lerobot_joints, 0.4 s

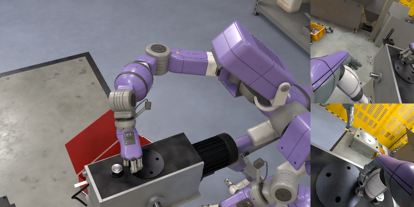R joints 141 34 -83 81 110 -68 -33, 655 -47 643, 0 -2 -100, 20 98 -2, 13, tips 16 33 124, 24 62 126, 6 60 125, -10 43 56. L joints 58 71 11 144 80 -74 95, 489 177 676, 7 -74 -66, -91 -33 27, 96, tips 15 12 123, 21 -106 124, 4 -106 125, -13 -107 122. Torso joints 5. Camera 959 648 1690, -33 -62 -71, -90 43 4
{"right_j1.pos": 140.6, "right_j2.pos": 33.6, "right_j3.pos": -82.7, "right_j4.pos": 81.4, "right_j5.pos": 109.8, "right_j6.pos": -68.1, "right_j7.pos": -32.6, "right_grip.pos": 14, "right_thumb_x.pos": 16.5, "right_thumb_y.pos": 32.7, "right_thumb_z.pos": 123.7, "right_index_x.pos": 24.5, "right_index_y.pos": 61.6, "right_index_z.pos": 125.6, "right_middle_x.pos": 6.3, "right_middle_y.pos": 60.1, "right_middle_z.pos": 124.8, "right_ring_x.pos": -9.8, "right_ring_y.pos": 42.7, "right_ring_z.pos": 55.6, "left_j1.pos": 58.3, "left_j2.pos": 71.3, "left_j3.pos": 10.8, "left_j4.pos": 144.1, "left_j5.pos": 80.4, "left_j6.pos": -74.5, "left_j7.pos": 95.5, "left_grip.pos": 100, "left_thumb_x.pos": 15.0, "left_thumb_y.pos": 12.0, "left_thumb_z.pos": 123.1, "left_index_x.pos": 21.1, "left_index_y.pos": -105.6, "left_index_z.pos": 124.2, "left_middle_x.pos": 3.9, "left_middle_y.pos": -106.2, "left_middle_z.pos": 125.3, "left_ring_x.pos": -12.6, "left_ring_y.pos": -106.9, "left_ring_z.pos": 121.5, "t1.pos": 5.2}

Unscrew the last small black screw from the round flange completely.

{"right_j1.pos": 149.0, "right_j2.pos": 37.7, "right_j3.pos": -93.5, "right_j4.pos": 101.5, "right_j5.pos": 79.5, "right_j6.pos": -60.7, "right_j7.pos": 35.3, "right_grip.pos": 19, "right_thumb_x.pos": 15.4, "right_thumb_y.pos": 30.2, "right_thumb_z.pos": 123.8, "right_index_x.pos": 24.5, "right_index_y.pos": 64.6, "right_index_z.pos": 125.6, "right_middle_x.pos": 6.3, "right_middle_y.pos": 63.6, "right_middle_z.pos": 124.8, "right_ring_x.pos": -9.8, "right_ring_y.pos": 41.1, "right_ring_z.pos": 62.2, "left_j1.pos": 58.5, "left_j2.pos": 71.4, "left_j3.pos": 10.6, "left_j4.pos": 144.0, "left_j5.pos": 80.5, "left_j6.pos": -74.5, "left_j7.pos": 95.5, "left_grip.pos": 100, "left_thumb_x.pos": 15.0, "left_thumb_y.pos": 11.9, "left_thumb_z.pos": 123.1, "left_index_x.pos": 21.1, "left_index_y.pos": -105.6, "left_index_z.pos": 124.2, "left_middle_x.pos": 3.9, "left_middle_y.pos": -106.2, "left_middle_z.pos": 125.3, "left_ring_x.pos": -12.6, "left_ring_y.pos": -106.9, "left_ring_z.pos": 121.5, "t1.pos": 4.4}
